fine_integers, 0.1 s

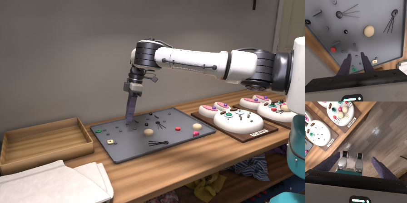R 371 -32 1091, 0 0 -100, 0 -100 0, 128. L 180 757 827, -19 15 -97, -75 -66 5, 38. Base. Camera -638 216 1238, 84 43 -33, 45 -89 -3
37092,-3195,109111,-31406,0,1,12800,18001,75736,82698,-27851,12760,3608,3814,0,0,0

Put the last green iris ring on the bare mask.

37069,-3214,109088,-31416,1,9,12800,15406,80321,82290,-27999,11756,3900,3762,-2,2,2
